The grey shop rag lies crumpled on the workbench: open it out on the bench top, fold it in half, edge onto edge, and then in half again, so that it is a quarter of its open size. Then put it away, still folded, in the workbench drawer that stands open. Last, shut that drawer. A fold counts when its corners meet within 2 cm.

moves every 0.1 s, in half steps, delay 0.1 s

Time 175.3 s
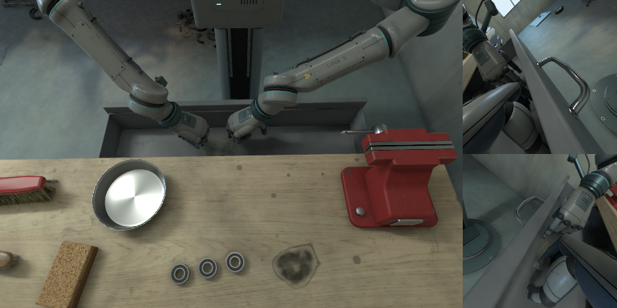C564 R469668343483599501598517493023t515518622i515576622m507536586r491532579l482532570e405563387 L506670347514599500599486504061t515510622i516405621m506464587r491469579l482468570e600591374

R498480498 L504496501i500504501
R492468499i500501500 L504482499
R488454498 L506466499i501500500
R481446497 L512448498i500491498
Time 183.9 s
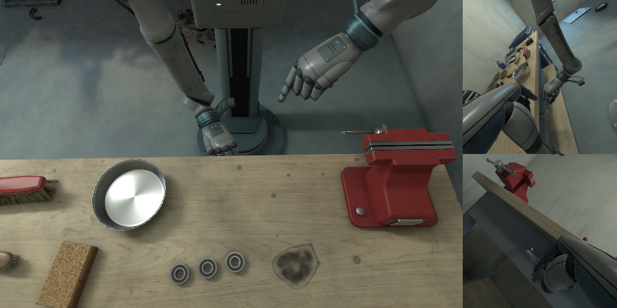C564 R500665317529574440531433433000t515540623i519550618m506534579r492530571l483531563e456564369 L537611339501600500594499534065t515510622i516397619m506464587r491469579l482468570e621581403

R500500488t500505497
R500500486t500505498
R500500488i500501500
R501500490
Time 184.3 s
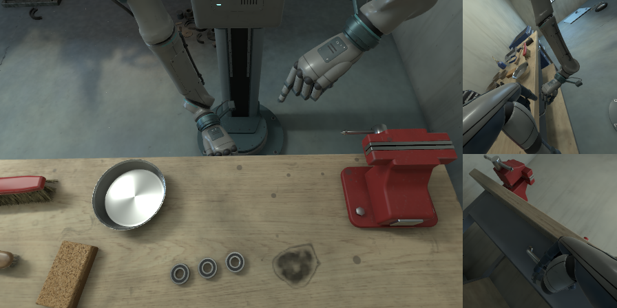C564 R500665314529574440531433433000t515540622i519551619m506534579r492530571l483531563e456564369 L537612338501600500594499534065t515510622i516397619m506464587r491469579l482468570e621581403

R501500492
R501500492t499500499i497520504m500502507r499501506l499501507
R501500490t499501499i497519504m500501504r499500503l500501504
R501500490i497516503m500500501r499500500l500500502
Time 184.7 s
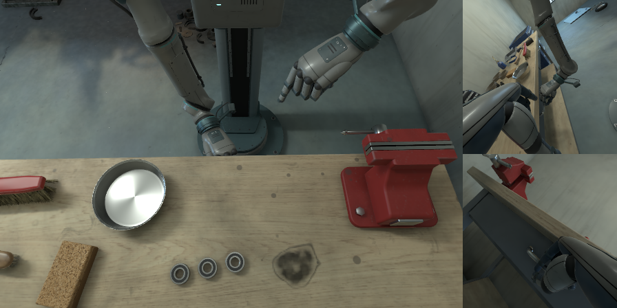C564 R500665313529575440532433432000t515541622i519555620m506535581r492530574l482531566e456565368 L537611339501600500594499534065t515510622i516397619m506464587r491469579l482468570e621581403

R500500498t499502499m500499498r500499496l501500498
Ri498514503l501500498
R499498496i498511502m500499498r500500496l501500498
Rr500500497
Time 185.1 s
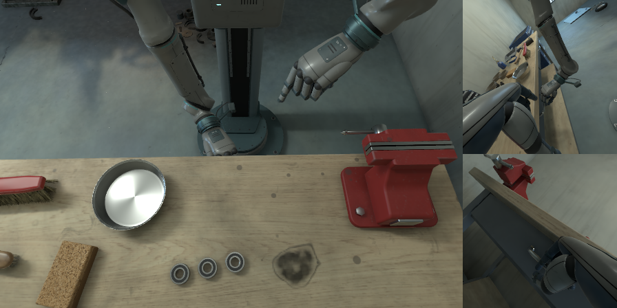C564 R500665314529575440532433432000t515542621i517559621m506534580r491530572l482531565e456565368 L537611339501600500594499534065t515510622i516397619m506464587r491469579l482468570e621581403

hold
R499496494
Rt499502499i498510502
hold
hold
hold
Rr500500498
Rt498502499
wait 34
R499494506t499500500r500500499
R499494520500502500500t499495501i499509502m500500502r500500502l500501502
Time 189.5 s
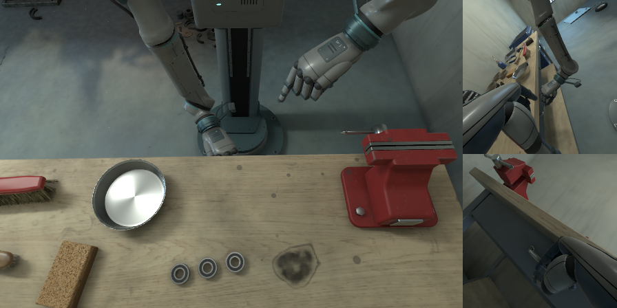C564 R500665314529575440532433432000t514543620i517559621m506534579r492530571l482531563e456565368 L537611339501600500594499534065t515510622i516397619m506464587r491469579l482468570e621581403

R499496538502502502500t499489501i499506501m500501506r500500505l500501504
R501498550505500503500t499481501i499508501r499501507l499502504
R502494554506500503500t499476501i499515501m500501505r500501503l500501502
R502490556511500505500t500481501m500501503r500501503l500500504
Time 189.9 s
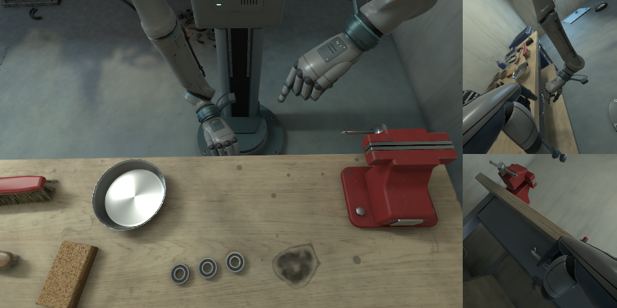C564 R500664323527576441532436431007t513530621i516569622m506535585r491530576l482532567e457562370 L537612339501600500594499534065t515510622i516397619m506464587r491469579l482468570e621581403

R502484556515500508500t501489500r500501501
R501480552519500507500
R502482542517500506500
R502486530511500507500
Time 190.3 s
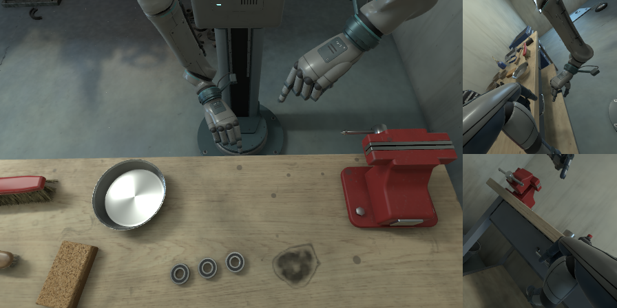C564 R500661335523584451535446424028t514515622i515581623m506536587r491531578l482532570e456554375 L537612339500600500594499534065t515510622i516397619m506464587r491469579l482468570e621581403

R502494516506500503500
R501498504
hold
Rt501500500
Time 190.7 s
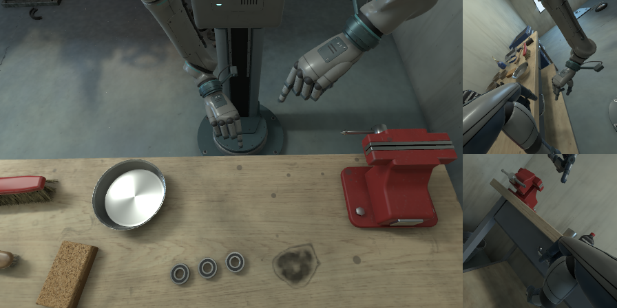C564 R500660338521586454536449422028t514515622i515581623m506536587r491531578l482532570e455550377 L537612338501600500594499534065t515510622i516397619m506464587r491469579l482468570e621581403

hold
hold
hold
hold
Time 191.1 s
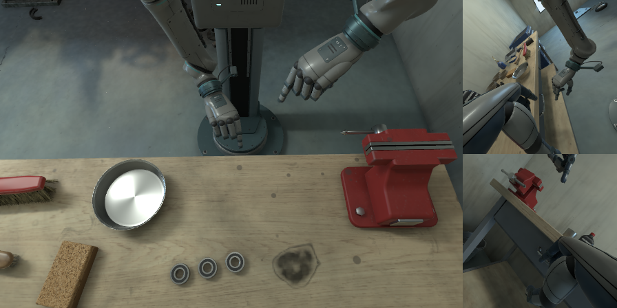C564 R500660338521586454536449422028t515515622i515581623m506536587r491531578l482532570e455550377 L537612338501600500594499534065t515510622i516397619m506464587r491469579l482468570e621581403

hold
hold
hold
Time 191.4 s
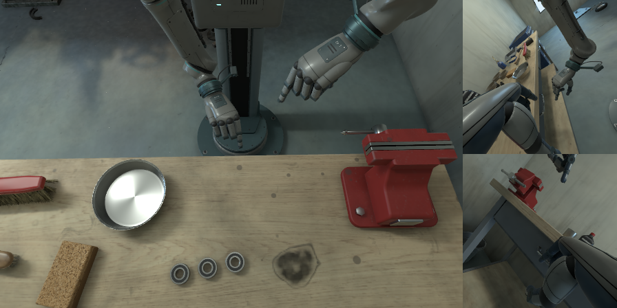C564 R500660338521586454536449422028t515515622i515581623m506536587r491531578l482532570e455550377 L537612338501600500594499534065t515510622i516397619m506464587r491469579l482468570e621581403

hold
hold
hold
hold
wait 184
done
